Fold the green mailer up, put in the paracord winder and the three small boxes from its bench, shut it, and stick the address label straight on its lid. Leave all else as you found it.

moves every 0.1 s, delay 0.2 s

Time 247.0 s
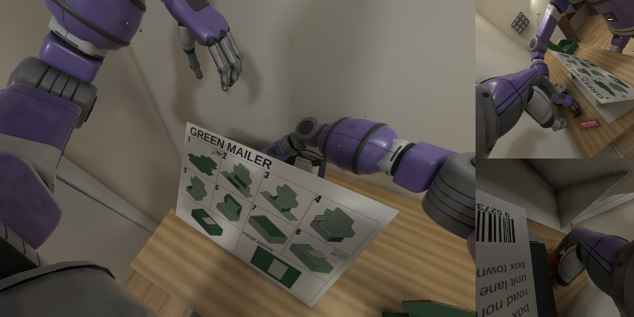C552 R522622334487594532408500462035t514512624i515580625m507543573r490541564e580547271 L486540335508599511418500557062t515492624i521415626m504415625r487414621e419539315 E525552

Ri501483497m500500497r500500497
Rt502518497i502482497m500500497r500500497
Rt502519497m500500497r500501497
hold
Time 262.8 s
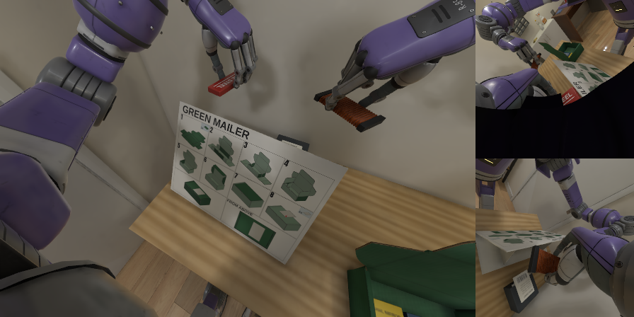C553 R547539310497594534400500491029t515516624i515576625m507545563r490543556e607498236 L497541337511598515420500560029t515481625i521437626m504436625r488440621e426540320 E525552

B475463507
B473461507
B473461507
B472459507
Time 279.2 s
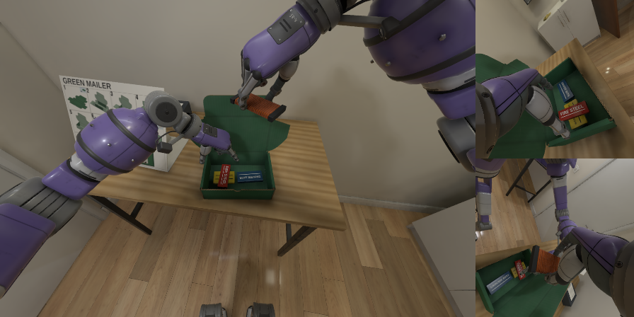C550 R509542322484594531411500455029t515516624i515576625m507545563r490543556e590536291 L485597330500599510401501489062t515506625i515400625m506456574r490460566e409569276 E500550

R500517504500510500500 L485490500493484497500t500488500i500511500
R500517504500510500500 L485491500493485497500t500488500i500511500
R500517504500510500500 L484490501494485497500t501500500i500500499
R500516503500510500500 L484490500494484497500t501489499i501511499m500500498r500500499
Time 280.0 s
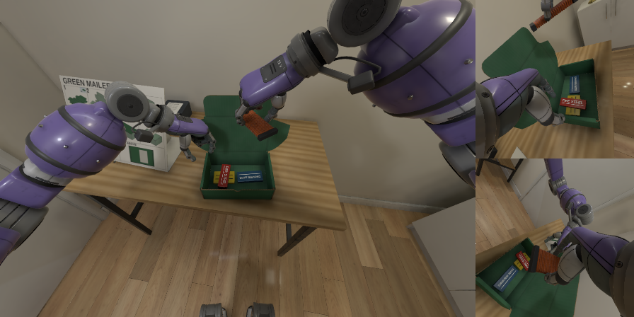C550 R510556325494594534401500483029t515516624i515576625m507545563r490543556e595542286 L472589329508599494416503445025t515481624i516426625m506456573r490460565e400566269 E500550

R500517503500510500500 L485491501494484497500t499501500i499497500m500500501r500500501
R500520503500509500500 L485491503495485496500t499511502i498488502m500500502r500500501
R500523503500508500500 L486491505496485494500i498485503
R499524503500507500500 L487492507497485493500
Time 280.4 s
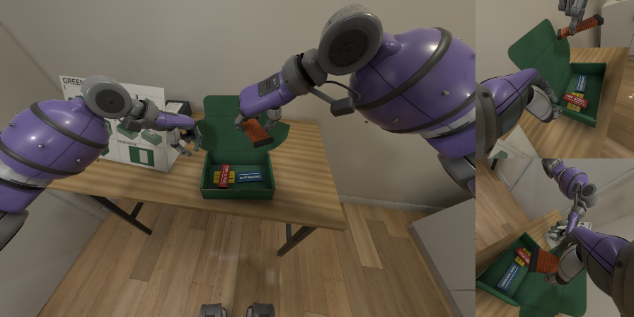C550 R510563327499594534400500498029t515516624i515576625m507545563r490543556e596545285 L466585329515598487431501428003t516467622i517440622m506456572r490460565e396564266 E500550

R500524503500507500500 L488492507498485493500
R499524503500507500500 L487492507498485493500
R500524503501507500500 L487492507497484493500
R499523502501506500500 L488492507497485493500e491495491
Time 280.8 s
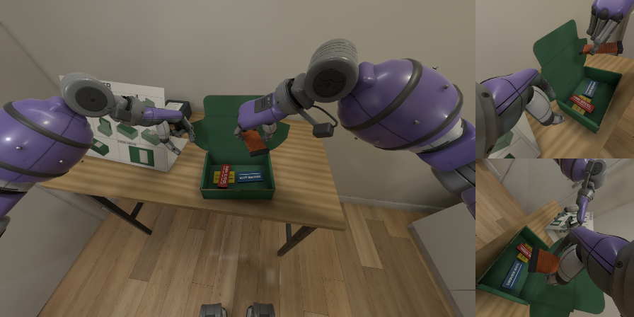C550 R510573328503594534400500509029t515516624i515576625m507545563r490543556e596550283 L461581332527595487448503415025t515481624i515425625m506456574r490460566e393563262 E500550

R499523502500507500500 L489492506498485493500
R499523503500507500500 L488493506498485493500
R500524503500507500500 L487492507498484492500
R500523503500507500500 L487492507497485492500
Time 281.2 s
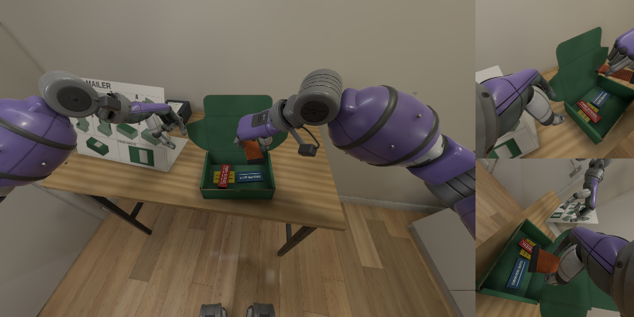C550 R510583329506594534402500519029t515516624i515576625m507545563r490543556e596555281 L456577334539591490469503405026t515482624i515425625m506456574r490460566e389561258 E500550

R500523503500507500500 L488492506497485493500
R499523503500506500500 L488492506498485493500
R499525503500506500500 L489493506498485493500
R500523502501504500500 L495498508499486493500
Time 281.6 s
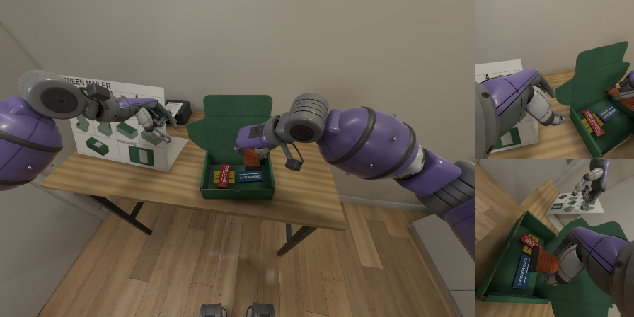C550 R510592330510594533404500529029t515516624i515576625m507545563r490543556e595560279 L451574337551586497491502400026t515482624i515425625m506456574r490460566e387560255 E500550

R501523502 L501504511501487492500
R501521502 L505507512502488492500
R500522502 L506507513502487492500
R500523502 L506506513502487492500
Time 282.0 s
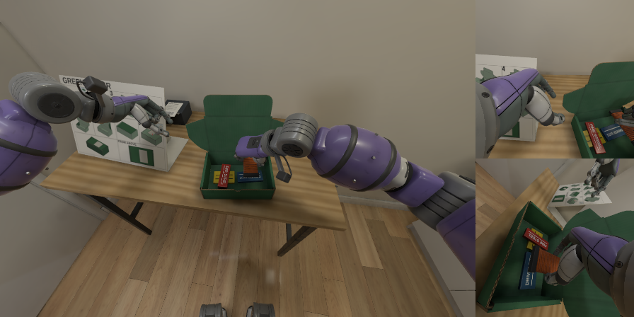C550 R510602331512594532406500534029t515516624i515576625m507545563r490543556e594565277 L449572341559580507511501401026t515482624i515425625m506456574r490460566e386561252 E500550

R500521502500500500500 L505506512502488493500
R500516501 L504505509501491495500
R500510501 L502504506501494497500
R500507500e500500500 L502503504501496498500
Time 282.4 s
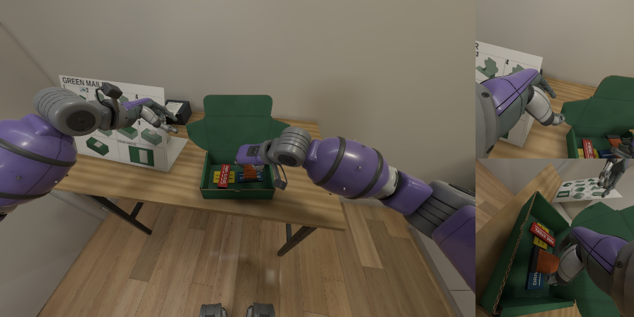C550 R510611332512594532406500534029t515516624i515576625m507545563r490543556e593569275 L451575347565573520529501404026t515482624i515425625m506456574r490460566e390567253 E500550

R500508499 L502502503501496497500
R500507500 L502501504501496497500
R500508500 L502502504501496498500
R500507500 L502502504500496498500
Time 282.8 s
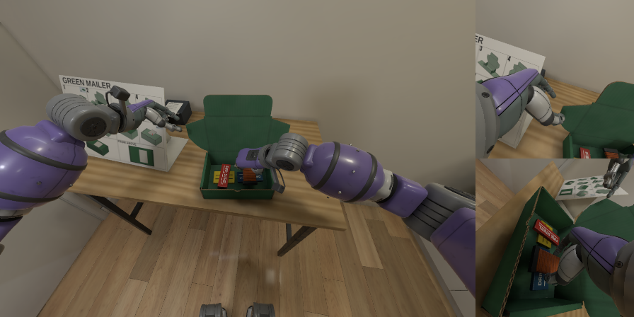C550 R510615332512594532406500534029t515516624i515576625m507545563r490543556e593570275 L452576349567570526536501407026t515482624i515425625m506456574r490460566e392570253 E500550

R500507500 L502502504500496498500
hold
hold
hold
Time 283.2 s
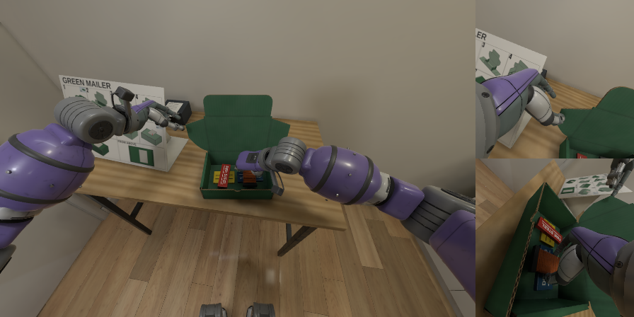C550 R510618332512594532406500534029t515516624i515576625m507545563r490543556e592571274 L453576351568567530541500409026t515482624i515425625m506456574r490460566e394572254 E500550

Rt501513498i501486497
Rt500504500i500495500
Rt500499500i500501500
Rt500499500
Rt500499500i501502500
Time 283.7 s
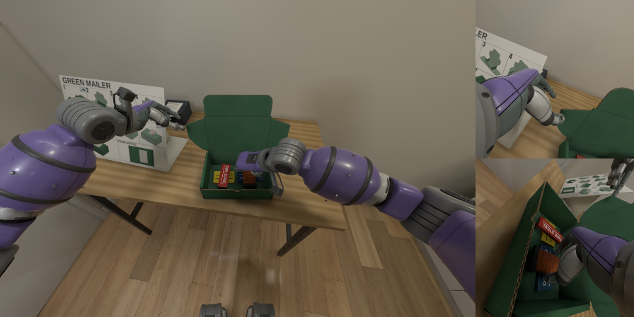C550 R510618332512594532406500534029t515516624i515576625m507545563r490543556e592571274 L453576351567567531542500409026t515482624i515425625m506456574r490460566e394573254 E500550

Rt500498500i500502500
Rt500495500i500506500m500500502r500499502
Rt500493500i500508500m500499506r500499505
Ri500506500r500499505
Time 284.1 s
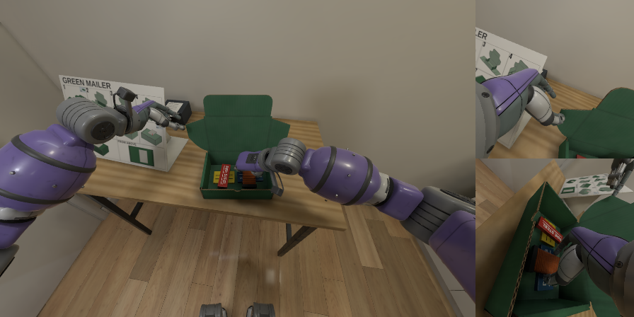C550 R510618332512594532406500534033t515514624i516579625m507545563r490543556e592571274 L453576351567567531542500409026t515482624i515425625m506456574r490460566e394573254 E500550

Rm500500506r500499506
Rt500499500m500500506r500499505
Rr500499504
hold
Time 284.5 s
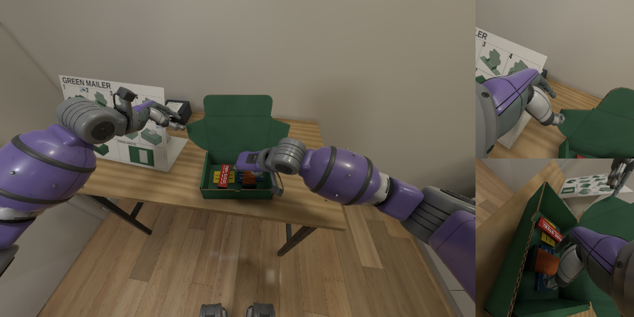C550 R510618332512594532406500534043t515507624i515586625m507544569r490541562e592571274 L453576351567567531542500409026t515482624i515425625m506456574r490460566e394573254 E500550

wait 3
Rm500500501
hold
hold
R500493500
R500486500
R500482500
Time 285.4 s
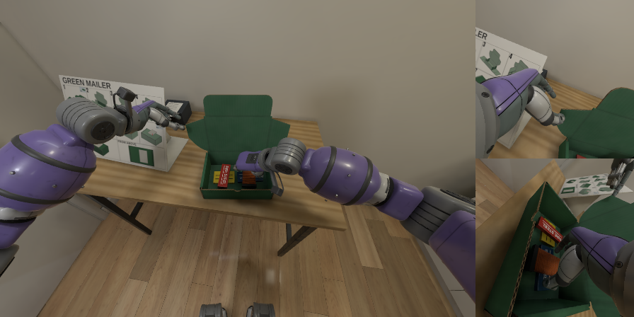C550 R510618332512594532406500534043t515507624i515586625m507544574r490540566e592571274 L453576351567567531542500409026t515482624i515425625m506456574r490460566e394573254 E500550

R500481499
R502475497498502501500
R504470495497504501500
R506466493497505501500
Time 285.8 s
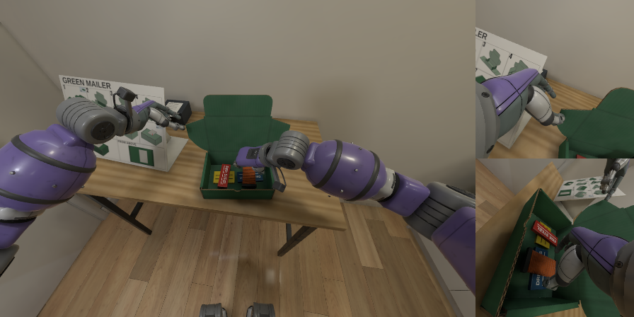C550 R510612332512594532406500534043t515507624i515586625m507544574r490540566e593569275 L453576351567567531542500409026t515482624i515425625m506456574r490460566e394573254 E500550

R506468494497505501500
R504480496
hold
hold
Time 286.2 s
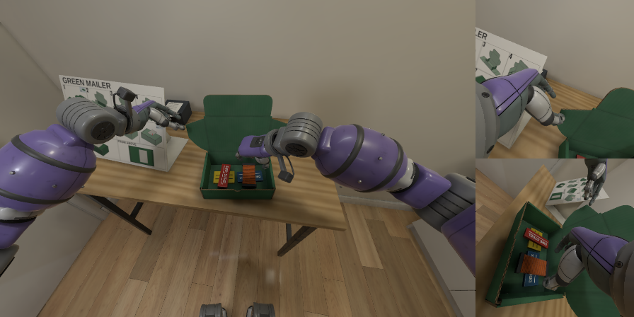C550 R512599330512595528408500540043t515507624i515586625m507544574r490540566e595564277 L453576351568567531542500409026t515482624i515425625m506456574r490460566e394573254 E500550

hold
R507496500496506503500t500505500i499494500
R515491501493512506500t500511500i499489500
R519489501492514507500t500501500i500498500
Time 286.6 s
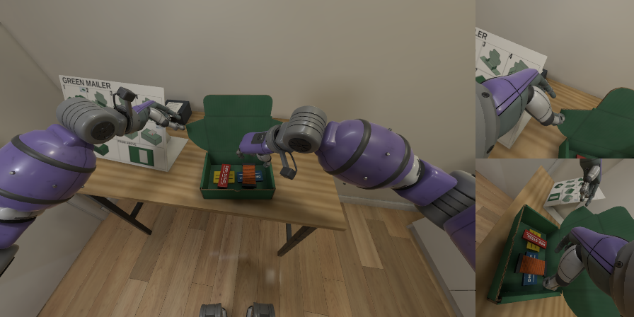C550 R513597329512596527409500541043t515507624i515586625m507544574r490540566e596563277 L453576351567567531542500409026t515482624i515425625m506456574r490460566e394573254 E500550

R519489501493514507500t501511499i502489499m500500499r500500499
R519489501493514506500t500499500i500497500m499500500r500500501e513491492
R519489501492514506500t500503500r500500501
R519488501492515507500t500508499i500492499m500500499r500499500
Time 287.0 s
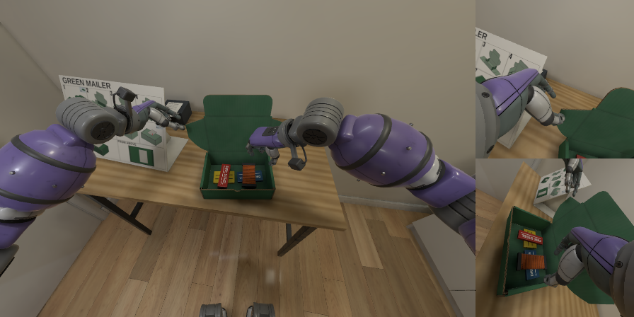C550 R519593329507599515418497557032t515514624i515578625m507544574r490540566e600561274 L453576351567567531542500409026t515482624i515425625m506456574r490460566e394573254 E500550

R519489500492515507500t502523495i503478494m500500497r500500497
R519489500493514507500t500501500i500499500m500500501r500500499
R518489500493514507500i499510502m500500502r500500501
R519489501492514507500i498514503m500500502
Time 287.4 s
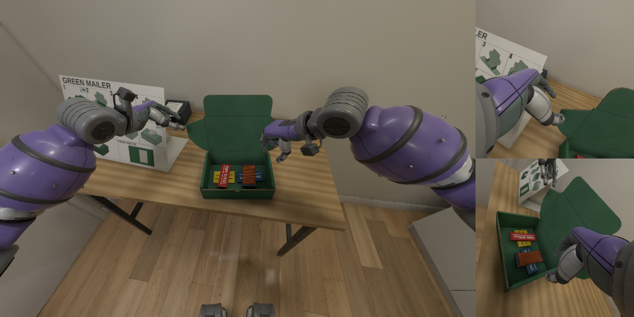C550 R527588329499600504432497573013t516526623i516565624m506543573r490540565e605558270 L453577351567567531542500409026t515482624i515425625m506456574r490460566e394573254 E500550

R519489501493514507500
R518490504494514508500t500498500
R516490506496514509500
R516490508497514510500
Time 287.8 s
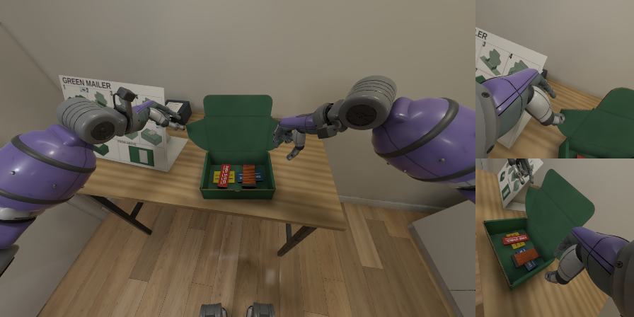C550 R534584329489599494448499586024t515519624i515574626m506543574r490540566e609555266 L453577351567567531542500409026t515482624i515425625m506456574r490460566e394573254 E500550

R515490508498514510500
R515491507498513510500
R514491508498513511500
R515492508498514511500
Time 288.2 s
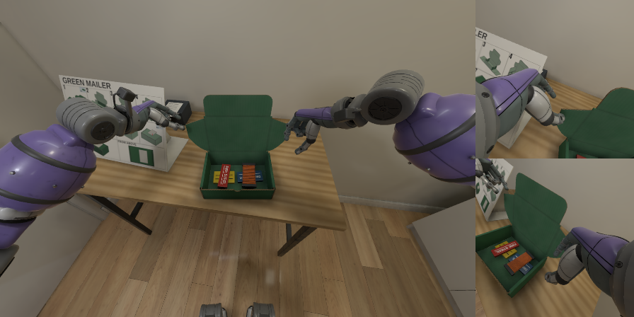C550 R540580332474596493467498594026t515518624i515575626m506543574r490540566e613553261 L453576351568567531542500409026t515482624i515425625m506456574r490460566e394573254 E500550

R514491507498514510500
R515491507498514510500
R515491507498514510500
R515491507498514510500
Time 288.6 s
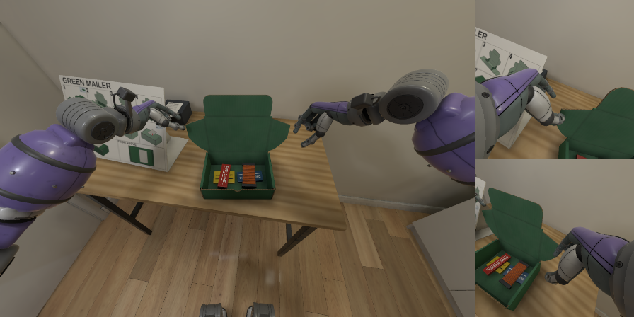C550 R546576335458591497486497599026t515518624i515575626m506543574r490540566e616552256 L453576351567567531542500409026t515482624i515425625m506456574r490460566e394573254 E500550

R512492508499514510500
R505498511500514511500
R498504516502515511500e498507500
R493508518503516511500
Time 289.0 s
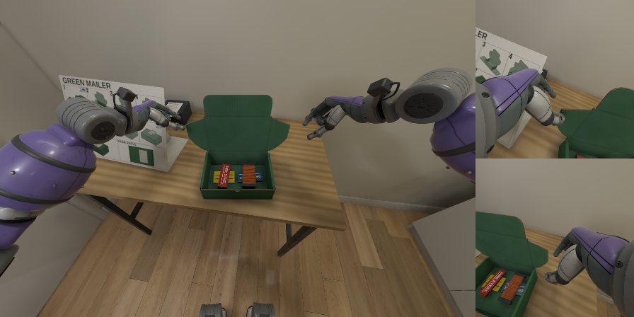C550 R551572338446584504507499600026t515518624i515575626m506543574r490540566e619550252 L453576351567567531542500409026t515482624i515425625m506456574r490460566e394573254 E500550

R492509518503516511500
R492509517503516511500
R493509516503515510500
R495505511502510506500
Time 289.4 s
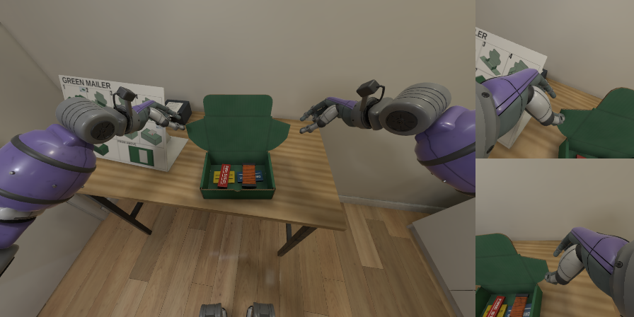C550 R549573346436574520529499596026t515518624i515575626m506543574r490540566e617555253 L453576351567567531542500409026t515482624i515425625m506456574r490460566e394572254 E500550

hold
hold
hold
hold
